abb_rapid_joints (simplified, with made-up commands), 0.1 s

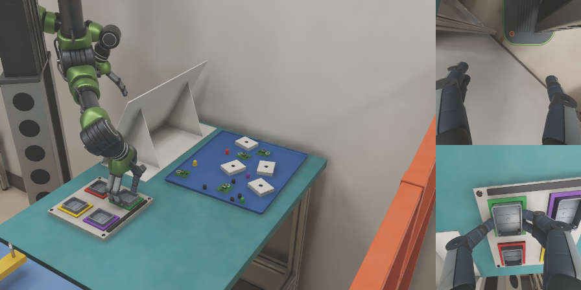R joints 78 -22 103 32 -104 55, 174 -394 896, -1 -2 -100, -66 -75 2, 42, tips 0 -30 145, 12 29 147, -12 29 146. L joints -4 -49 124 0 -108 -1, 99 220 945, 12 -1 -99, -99 9 -12, 126, tips 0 75 145, 12 -74 147, -12 -74 147. Torso joints 832. Base. Camera 248 -1503 1695, 15 85 -50, 99 -17 1
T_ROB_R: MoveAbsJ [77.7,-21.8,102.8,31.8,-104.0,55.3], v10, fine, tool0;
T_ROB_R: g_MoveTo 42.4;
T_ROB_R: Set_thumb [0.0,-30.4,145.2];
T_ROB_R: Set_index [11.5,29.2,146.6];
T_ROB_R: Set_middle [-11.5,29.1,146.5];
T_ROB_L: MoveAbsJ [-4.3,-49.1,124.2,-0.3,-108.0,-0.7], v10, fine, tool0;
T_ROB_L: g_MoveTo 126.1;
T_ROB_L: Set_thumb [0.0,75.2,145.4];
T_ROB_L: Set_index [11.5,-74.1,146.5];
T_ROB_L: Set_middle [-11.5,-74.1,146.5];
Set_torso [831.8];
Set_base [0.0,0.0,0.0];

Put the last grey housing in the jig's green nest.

T_ROB_R: MoveAbsJ [77.8,-21.7,102.6,31.9,-104.0,55.2], v10, fine, tool0;
T_ROB_R: g_MoveTo 48.4;
T_ROB_R: Set_thumb [0.0,-33.7,145.2];
T_ROB_R: Set_index [11.5,33.3,146.6];
T_ROB_R: Set_middle [-11.5,33.3,146.5];
T_ROB_L: MoveAbsJ [-4.4,-49.1,124.2,-0.3,-108.0,-0.6], v10, fine, tool0;
